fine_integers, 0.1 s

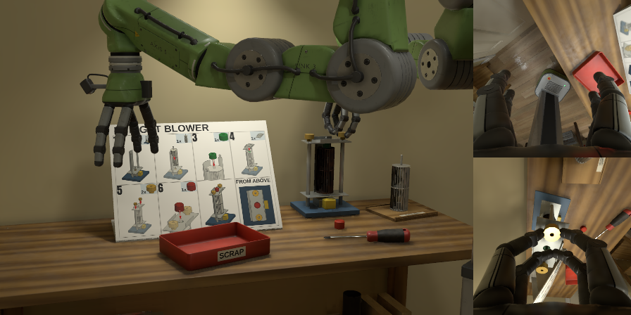R 545 -452 1080, 5 14 -99, -95 31 0, 19, tips 19 -17 146, 18 18 146, -18 6 142, -18 -4 141. L 516 279 1113, 0 0 -100, 45 -89 0, 126, tips 18 74 147, 18 -74 147, -18 -74 147, -18 74 147. Base. Camera -372 916 1298, 68 -71 -18, -72 -69 0
54512,-45246,107996,-17731,24437,1327,1933,1877,-1744,14590,1842,1790,14622,-1842,553,14167,-1842,-442,14088,51614,27924,111319,30563,7201,-29,12610,1842,7400,14657,1842,-7407,14654,-1842,-7407,14654,-1842,7408,14653,0,0,0

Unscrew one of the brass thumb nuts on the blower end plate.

53682,-45191,108089,-23545,19251,1651,485,1853,935,13223,1842,-2013,12518,-1842,-1700,12832,-1842,1739,12770,51620,27936,111312,30560,7200,-34,12610,1842,7401,14657,1842,-7407,14654,-1842,-7407,14654,-1842,7408,14653,5,-1,1
